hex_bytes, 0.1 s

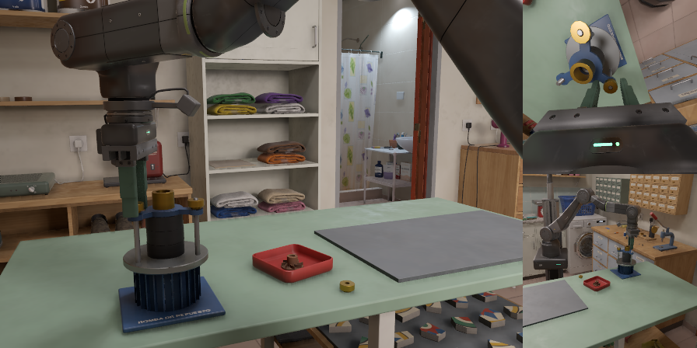R -187 143 631, 0 100 1, -1 1 -100, 38. Camera 318, 0 16 99, 100 1 0

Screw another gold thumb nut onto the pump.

8008008007FB8057EFA8A
